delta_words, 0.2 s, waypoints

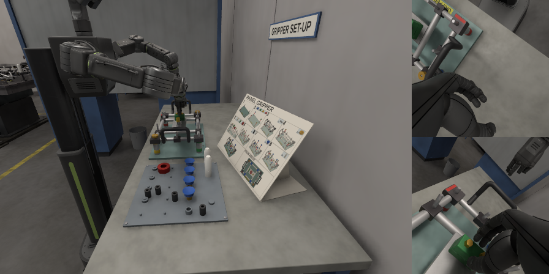R -152 346 1052, 2 100 1, -8 -1 100, 23, tips 12 22 105, 19 57 105, 5 57 106, -9 36 47, -18 35 42. L -197 274 1365, 15 69 71, -6 -71 71, 32, tips 12 -17 104, 20 -61 106, 5 -62 105, -8 -34 55, -18 -33 50. Base. Camera 477, 0 43 90, 100 1 0

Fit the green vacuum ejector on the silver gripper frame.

R left 1 up 27 near 19 cw 1 open 2t500498500i500503500m500502500r500500500l500500500 L right 0 tipaway 0
